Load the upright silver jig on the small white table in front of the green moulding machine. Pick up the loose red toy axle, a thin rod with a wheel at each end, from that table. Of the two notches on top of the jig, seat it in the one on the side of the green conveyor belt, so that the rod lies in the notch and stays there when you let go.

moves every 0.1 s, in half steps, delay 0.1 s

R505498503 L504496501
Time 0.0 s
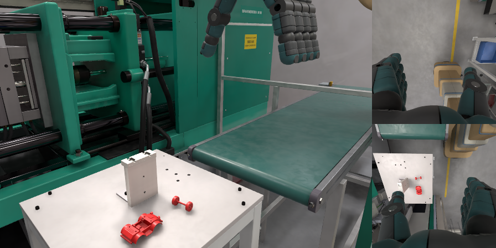C519 R528505372500600500571500430156t500404681i543593684m514593684r486593684l457593684e578430439 L601579203500600500429500570156t500597680i543407683m514407683r486407683l457407683e664538252

R507500502 L504500501
R507508502e502500483 L504510501e494504500
R505520505e502516485 L504522501e493518498
R505532505e502528483 L504534501e493530498
R505540503e500532484 L502540501e493534498
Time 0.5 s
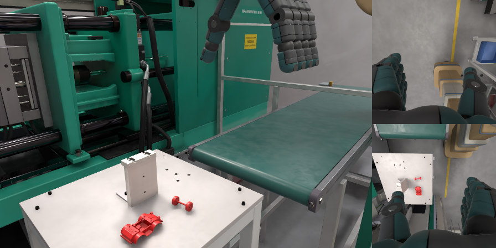C519 R528509372500600500571500430156t500404681i543593684m514593684r486593684l457593684e578433439 L601583203500600500429500570156t500597680i543407683m514407683r486407683l457407683e664541252

R505550503e499536486 L502550501e494538501
R505548503e497536486 L504550501e494538500
R507542502e501532485 L504542501e494536500
R507536502e501530485 L504536501e493534498
R505534505e501530485 L504536501e493532498
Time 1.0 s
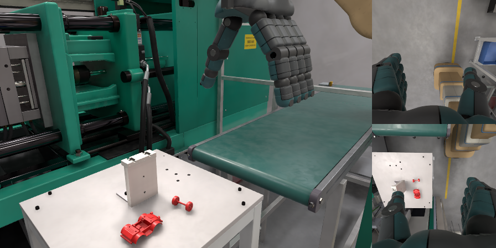C519 R528522371500600500571500430156t500404681i543593684m514593684r486593684l457593684e577445439 L601596203500600500429500570156t500597680i543407683m514407683r486407683l457407683e664553252

R505536505e501530485 L504538501e493532498
R505536503e501530485 L502536500e493532498
R505538503e501532485 L502536500e493534498
R505538505e501534485 L502536501e493536498
R507536504e499534488 L504538501e493536498
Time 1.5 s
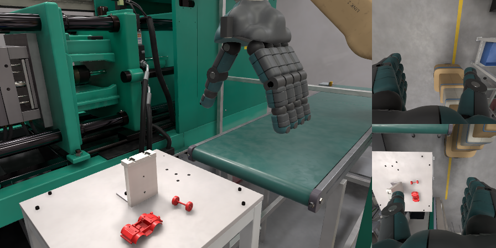C519 R528533371500600500571500430156t500404681i543593684m514593684r486593684l457593684e576457440 L601607203500600500429500570156t500597680i543407683m514407683r486407683l457407683e664564252

R507534504e499532488 L504536501e493534498
R505536505e499532488 L504536501e493534498
R505538503e499534486 L504536501e493534498
R505536503e499534488 L502538501e493536496
R505534505e500536490 L502536500e493536496
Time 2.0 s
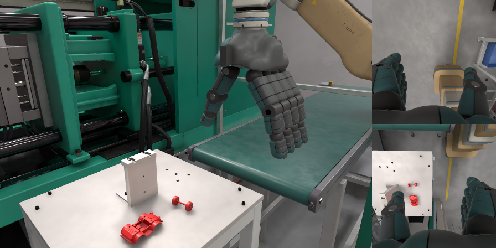C519 R528545371500600500571500430156t500404681i543593684m514593684r486593684l457593684e574472441 L601619203500600500429500570156t500597680i543407683m514407683r486407683l457407683e664579251

R507530504e500536490 L504530501e493534496
R507522504e501526489 L504518501e492528494
L502506501
hold
hold
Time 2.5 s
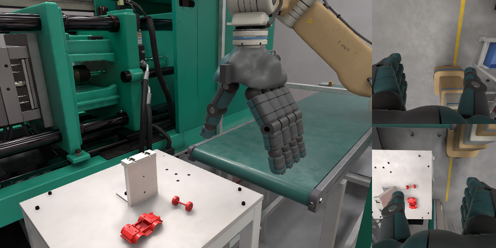C519 R528550371500600500571500430156t500404681i543593684m514593684r486593684l457593684e573481442 L601624203500600500429500570156t500597680i543407683m514407683r486407683l457407683e664586251

hold
hold
R492492510t500501500i500499500m500499500r500499500l500499500
R475486516500498500500t500506500i500494500m500494500r500494500l500494500
R450486525500496500500t500511500i500488500m500488500r500488500l500488500
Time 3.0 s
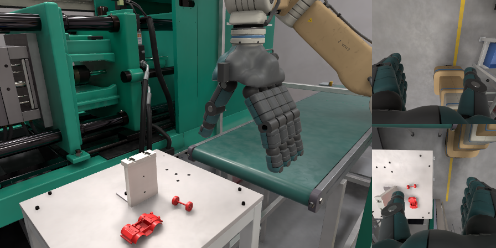C519 R526549372500600500572500430156t500405681i543592684m514592684r486592684l457592684e573480442 L601624203500600500429500570156t500597680i543407683m514407683r486407683l457407683e664585251

R428492532500494500500t500511500i500489500m500489500r500489500l500489500
R416506537500492502500t500510499i500489500m500489500r500489500l500489500
R414524536501492504500t500509499i500489500m500489500r500489500l500489500
R427546530501494504500t500509499i500489499m500489499r500489499l500489499
R441566527501494504500t500510499i500490499m500490499r500490499l500490499
